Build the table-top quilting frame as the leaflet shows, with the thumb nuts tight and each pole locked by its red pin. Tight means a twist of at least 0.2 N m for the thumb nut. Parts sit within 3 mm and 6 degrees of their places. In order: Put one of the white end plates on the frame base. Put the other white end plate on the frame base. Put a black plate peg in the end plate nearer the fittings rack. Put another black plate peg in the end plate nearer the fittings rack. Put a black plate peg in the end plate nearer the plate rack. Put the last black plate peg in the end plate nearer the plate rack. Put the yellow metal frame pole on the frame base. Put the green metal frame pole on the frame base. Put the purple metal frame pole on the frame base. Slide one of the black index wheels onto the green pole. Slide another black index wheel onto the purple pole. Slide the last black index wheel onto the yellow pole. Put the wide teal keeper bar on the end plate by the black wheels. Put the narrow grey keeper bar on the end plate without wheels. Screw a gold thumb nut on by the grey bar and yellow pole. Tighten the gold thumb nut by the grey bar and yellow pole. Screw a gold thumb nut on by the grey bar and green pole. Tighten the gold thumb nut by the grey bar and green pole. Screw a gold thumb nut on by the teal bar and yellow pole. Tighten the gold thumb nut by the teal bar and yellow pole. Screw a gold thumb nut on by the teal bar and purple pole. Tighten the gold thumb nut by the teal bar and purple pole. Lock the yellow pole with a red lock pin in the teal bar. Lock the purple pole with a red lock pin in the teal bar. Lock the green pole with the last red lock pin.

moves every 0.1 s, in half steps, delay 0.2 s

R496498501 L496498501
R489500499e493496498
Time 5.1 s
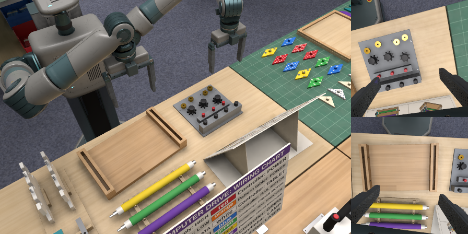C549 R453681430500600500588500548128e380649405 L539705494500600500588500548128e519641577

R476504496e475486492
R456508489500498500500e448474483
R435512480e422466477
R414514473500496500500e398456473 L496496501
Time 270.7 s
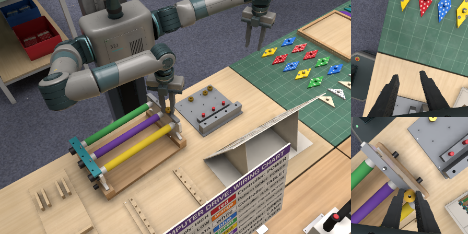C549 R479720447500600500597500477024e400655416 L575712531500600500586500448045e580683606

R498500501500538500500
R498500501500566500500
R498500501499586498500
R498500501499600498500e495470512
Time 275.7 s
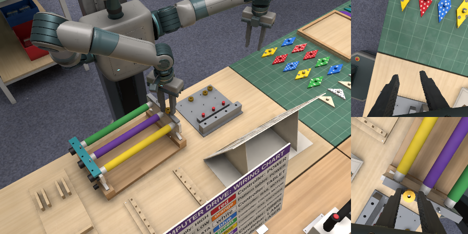C549 R479720447500600500411500545035e400620439 L575712531500600500586500448045e580683605

R498498501499368498500
R496500501499368498500e498552459
R496500501500368500500
R498500501500366500500
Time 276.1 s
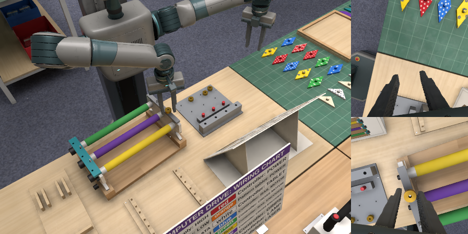C549 R479720447500600500404500471035e398630431 L575712531500600500586500448045e580683605

R498498501500366500500
R498498501500366500500e505550470
R498498501500368500500
R496500501500368500500
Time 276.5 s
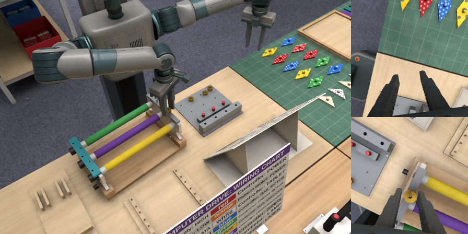C549 R479720447500600500451500413035e398638424 L575712531500600500586500448045e580683605

R496500501500368500500
R496500501500366500500e507546478
R498498501500366500500
R498498501500366500500
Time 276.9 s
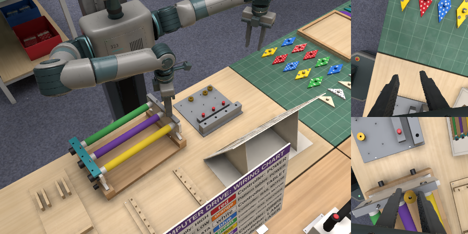C549 R479720447500600500525500403035e398646420 L575712531500600500586500448045e580683605

R498498501500368500500e508544483
R498500501500368500500
R498500501500368500500
R496498501500366500500e511538487
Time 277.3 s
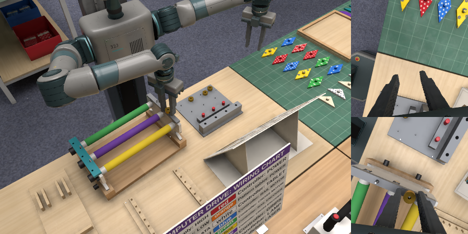C549 R479720447500600500585500448035e399653417 L575712531500600500586500448045e580683606

R496500501500366500500
R498498501500366500500
R498500501500366500500
R499498502500366500500e513534495
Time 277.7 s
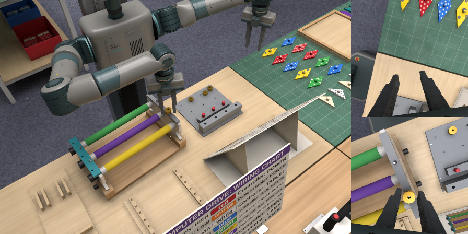C549 R479720447500600500598500522035e400660414 L575712531500600500586500448045e580683606

R498498501500368500500
R496498501500368500500
R496498501500370500500
R496500501498388501500e511526495
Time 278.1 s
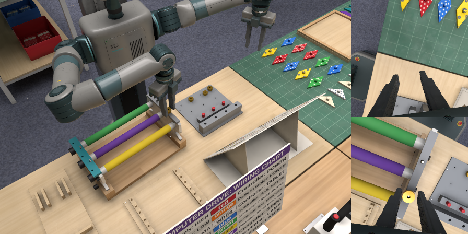C549 R479720447500600500555500584035e402666413 L575712531500600500586500448045e580683606

R498498501498412501500
R498498501500446500500
R498498501500472500500
hold
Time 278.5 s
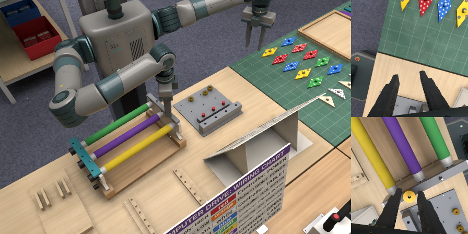C549 R479720447500600500492500600035e404671412 L575712530500600500586500448045e580683606

hold
hold
hold
R496498501499500498484
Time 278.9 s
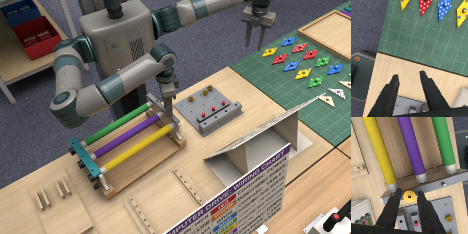C549 R479720447500600500479500598035e404671412 L575712531500600500586500448045e580683606

hold
hold
hold
hold
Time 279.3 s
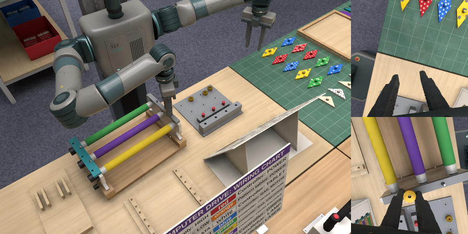C549 R479720447500600500479500598025e404671412 L575712531500600500586500448045e580683606

hold
R496498501500536500500
R496498501500572500500
R496500501500600500500e495476505
R497500503500608500500
R497500503500610500500
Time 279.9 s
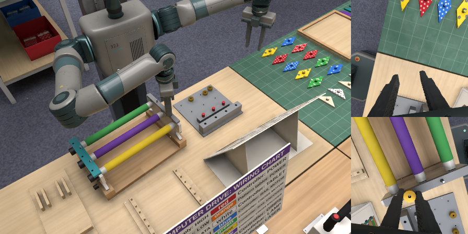C549 R479720447500600500495500600025e403671412 L575712531500600500586500448045e580683606

R497498503500604500500
R497498503500576500500
hold
hold
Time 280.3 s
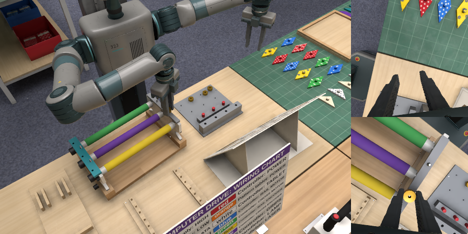C549 R479720447500600500554500584025e402666413 L575712531500600500586500448045e580683606

hold
hold
hold
R497498503502536499500e497488503
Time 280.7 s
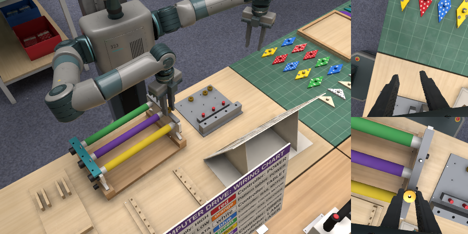C549 R479720447500600500568500573025e402665413 L575712531500600500586500448045e580683606

R496498501502572499500
R496498501502598499500
R497498503500608500500
R499498502500610500500
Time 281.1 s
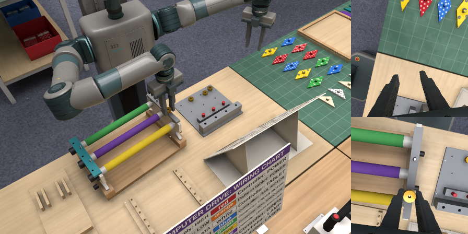C549 R479720447500600500584500555025e401663414 L575712531500600500586500448045e580683606

R499498502500606500500e496470509
R499498502500576500500
hold
hold
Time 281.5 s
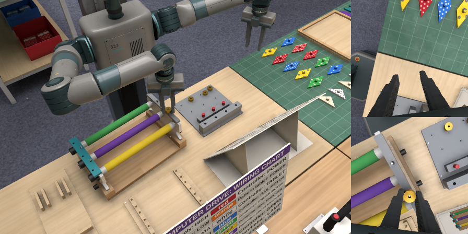C549 R479720447499600500600501497025e401659415 L575712531500600500586500448045e580683606

hold
hold
hold
R496498501499536498500
R496498501499572498500
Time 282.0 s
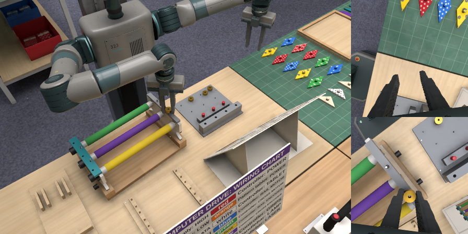C549 R479720447499600500599501486025e400657416 L575712531500600500586500448045e580683606

R496498501499598498500
R499498502499608498500e495468514
R499498502500610500500
R498498501500606500500
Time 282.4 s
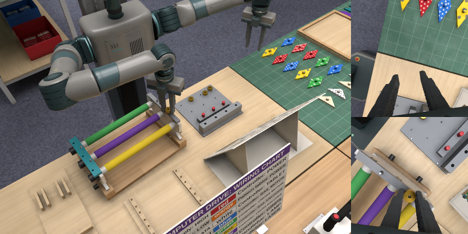C549 R479720447500600500590500456025e400654416 L575712531500600500586500448045e580683606

R498498501500576500500
hold
hold
hold
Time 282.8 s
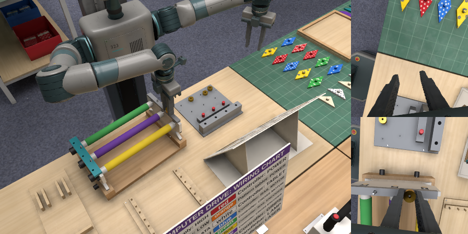C549 R479720447500600500551500414025e399649419 L575712531500600500586500448045e580684605

hold
hold
R498498501499536498500e500486506
R498498501499572498500
